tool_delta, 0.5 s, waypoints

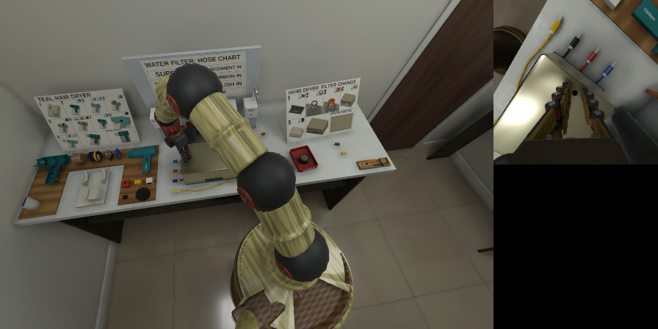R -298 865 563, 0 100 0, -76 0 65, 20. Head -32 59. Camera 993, 0 86 51, 100 0 0

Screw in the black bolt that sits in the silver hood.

R502499500500500374480 E502500
